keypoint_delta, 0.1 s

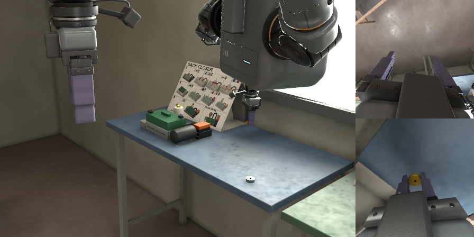R 339 655 1813, 0 100 0, 20 0 -98, 31. L -152 196 620, 0 100 0, -31 0 95, 94. Base. Camera 1550, 0 33 94, 100 -1 0

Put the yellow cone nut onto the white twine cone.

R475467511503500468495500530 L500500501 B500500500
